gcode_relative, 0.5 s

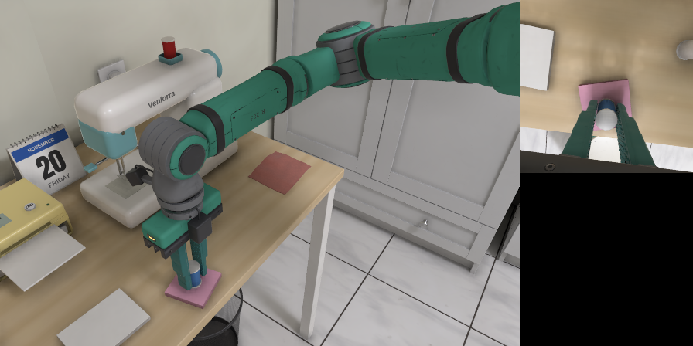R 225 451 32, 0 0 -100, 70 -71 0, 27. Camera -254 407 634, 77 -12 -62, -15 -99 1

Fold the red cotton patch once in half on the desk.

G91 G1 X1.2 Y-0.6 Z18.2 A0.0 B0.0 C0.0 S52.5
